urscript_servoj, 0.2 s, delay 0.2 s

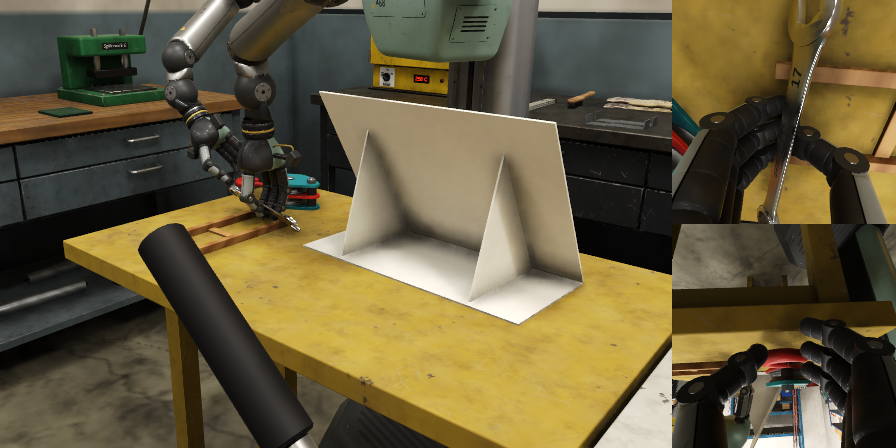R joints 82 59 -117 96 -49 35 -79, 403 -237 894, -30 61 -73, -90 -44 0, 28, tips 0 -23 144, 23 22 146, 0 22 146, -23 22 146. L joints 86 10 -114 98 -66 -4 19, 426 4 882, -5 -1 -100, 93 36 -5, 0, tips 0 6 143, 23 -5 146, 0 -6 146, -23 -3 146. Torso joints 828. Base. Camera 864 1139 1263, -44 -84 -32, -89 46 0
servoj([1.4274, 1.0301, -2.0354, 1.6703, -0.8561, 0.6048, -1.3709]) # right
rq_move(198) # right
set_thumb([0.000, -0.023, 0.144]) # right
set_index([0.023, 0.022, 0.146]) # right
set_middle([0.000, 0.022, 0.146]) # right
set_ring([-0.023, 0.022, 0.146]) # right
servoj([1.5084, 0.1700, -1.9846, 1.7179, -1.1447, -0.0772, 0.3292]) # left
rq_move(255) # left
set_thumb([0.000, 0.006, 0.143]) # left
set_index([0.023, -0.005, 0.146]) # left
set_middle([0.000, -0.006, 0.146]) # left
set_ring([-0.023, -0.003, 0.146]) # left
set_torso([0.828])
set_base([0.000, 0.000, 0.0000])

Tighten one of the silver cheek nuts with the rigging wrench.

servoj([1.4421, 1.0367, -2.0370, 1.6628, -0.8739, 0.6191, -1.3830]) # right
set_thumb([0.000, -0.024, 0.145]) # right
set_middle([0.000, 0.023, 0.146]) # right
servoj([1.5133, 0.1871, -1.9807, 1.6955, -1.1441, -0.0594, 0.3127]) # left
set_thumb([0.000, 0.002, 0.141]) # left
set_index([0.023, -0.002, 0.145]) # left
set_middle([0.000, -0.002, 0.145]) # left
set_ring([-0.023, -0.001, 0.145]) # left
